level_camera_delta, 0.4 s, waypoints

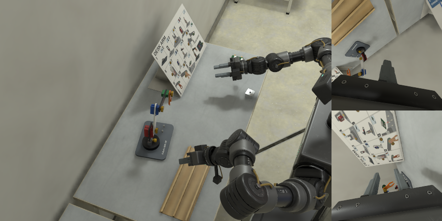R 207 1526 1459, -98 19 2, 18 96 -23, 40. L 18 1310 800, -72 64 26, -68 -59 -42, 0. Base. Camera 1657, -3 78 62, 100 3 0

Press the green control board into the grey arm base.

R568527589579493483500 L500500500500500500501 B500500500
